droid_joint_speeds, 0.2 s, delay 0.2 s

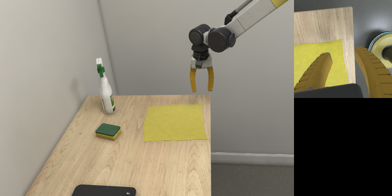R joints -13 42 132 0 90 52, 622 132 90, 0 0 -100, -63 -78 1, 50. Torso joints 205. Camera -228 928 792, 73 -43 -53, -57 -81 -12

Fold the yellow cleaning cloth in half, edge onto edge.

[-0.02, 0.27, 0.15, 0.00, 0.00, 0.02, 0.55, 0.000]
